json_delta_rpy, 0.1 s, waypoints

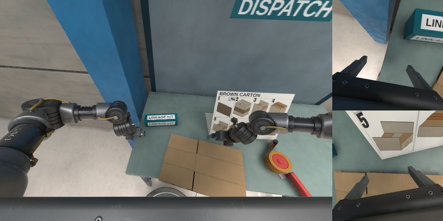R 443 -305 922, 32 13 -94, -6 -99 -15, 109. L 475 189 915, 31 0 -95, -6 -100 -2, 110. Base. Head 0 52. Camera 128 0 1588, 62 0 -78, 0 -100 0

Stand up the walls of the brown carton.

{"right": {"position": {"x": -1.6, "y": -1.1, "z": 0.2}, "rotation": {"roll": 0.0, "pitch": -0.1, "yaw": 0.0}}, "left": {"position": {"x": -0.8, "y": -1.2, "z": 1.1}, "rotation": {"roll": 0.0, "pitch": 0.0, "yaw": -0.3}}, "base": {"forward": -56.8, "left": 3.7, "turn_left": -7.8}, "head": {"pan": 0.3, "tilt": -0.3}}
